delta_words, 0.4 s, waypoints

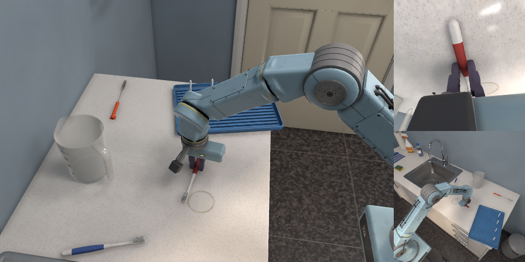R -1 785 667, -1 100 0, 96 0 -29, 14. Camera 1708, 1 70 71, 100 -1 0

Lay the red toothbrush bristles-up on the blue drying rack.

R up 3 close 6
